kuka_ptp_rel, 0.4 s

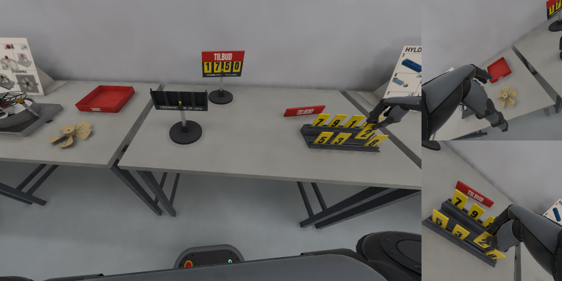R joints 43 127 -60 103 121 -37 -3, 460 -616 127, 0 0 -100, 99 -15 0, 0, tips 17 37 123, 24 53 125, 6 54 124, -13 42 56. L joints 29 95 20 90 92 -101 9, 470 522 372, 0 0 -100, -100 0 0, 96, tips 17 13 122, 29 -106 123, 6 -107 125, -18 -107 121. Torso joints 556. Base. Camera 129 -6 459, 67 -5 -74, -8 -100 0

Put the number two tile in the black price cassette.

R: PTP_REL {A1 2.23, A2 2.35, A3 8.69, A4 1.88, A5 -2.06, A6 -9.21, A7 6.99}
R: GRIP(0.2)
L: PTP_REL {A1 0.02, A2 0.00, A3 -0.06, A4 -0.08, A5 0.00, A6 0.03, A7 -0.06}
